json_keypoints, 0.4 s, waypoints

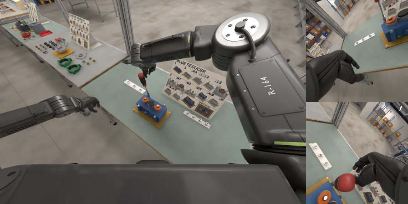R 590 36 1148, 1 0 -100, 95 -32 0, 18, tips 13 24 104, 20 55 106, 5 55 105, -8 34 56, -18 32 50. L 421 324 1042, 0 0 -100, -99 17 0, 10, tips 13 -24 105, 13 -56 106, 5 -37 62, -9 -34 55, -18 -33 50. Base. Head 0 56. Camera 125 2 1551, 56 0 -83, 0 -100 0
{"right": {"points": [589.1, 35.7, 1267.8, 571.8, 41.9, 1147.7, 607.8, 29.9, 1147.9], "thumb": [12.7, 24.1, 104.1], "index": [19.9, 54.5, 105.6], "middle": [5.1, 54.7, 105.3], "ring": [-8.2, 33.8, 55.9], "little": [-18.1, 32.3, 49.7]}, "left": {"points": [421.4, 323.7, 1162.3, 406.5, 326.2, 1042.3, 435.9, 321.2, 1042.3], "thumb": [13.0, -23.7, 105.0], "index": [12.7, -55.7, 105.7], "middle": [5.4, -36.7, 62.3], "ring": [-8.5, -33.9, 55.3], "little": [-18.1, -33.2, 49.7]}, "base": [0.0, 0.0, 0.000], "head": [0.000, 0.976]}

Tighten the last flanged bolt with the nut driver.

{"right": {"points": [589.2, 35.6, 1275.2, 554.1, 47.5, 1155.1, 625.4, 24.0, 1155.4], "thumb": [12.5, 5.2, 104.8], "index": [19.9, 73.7, 105.7], "middle": [5.1, 73.5, 105.3], "ring": [-8.3, 33.6, 55.4], "little": [-17.8, 32.5, 49.8]}, "left": {"points": [421.3, 323.8, 1162.3, 406.5, 326.3, 1042.3, 435.7, 321.3, 1042.3], "thumb": [12.8, -23.2, 105.0], "index": [12.6, -55.4, 105.7], "middle": [5.3, -36.0, 61.7], "ring": [-8.6, -33.9, 55.0], "little": [-18.1, -33.3, 49.7]}, "head": [-0.002, 0.976]}
